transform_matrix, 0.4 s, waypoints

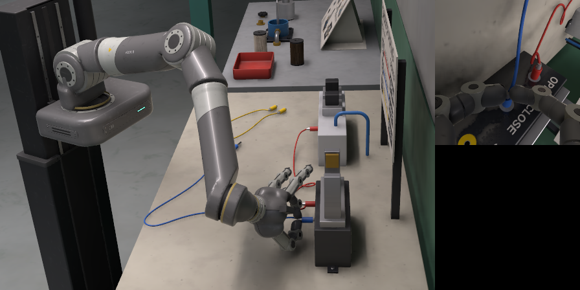R 712 -12 52, 17 80 -58, -29 60 74, 2, tips 0 -14 156, 30 119 162, 0 12 160, -30 119 161. Base. Camera 1385 -1234 962, -53 72 -45, 83 56 -8
matrix: -0.940 -0.292 0.174 0.712 -0.040 0.602 0.798 -0.012 -0.338 0.743 -0.577 0.052; gripper: 0.002; thumb: 0.000 -0.014 0.156; index: 0.030 0.119 0.162; middle: 0.000 0.012 0.160; ring: -0.030 0.119 0.161
base: 0.000 0.000 0.000

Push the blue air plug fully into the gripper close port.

matrix: -0.939 -0.297 0.174 0.726 -0.041 0.598 0.800 -0.004 -0.342 0.744 -0.574 0.052; gripper: 0.000; thumb: 0.000 -0.011 0.156; index: 0.030 0.114 0.165; middle: 0.000 0.002 0.155; ring: -0.030 0.114 0.165
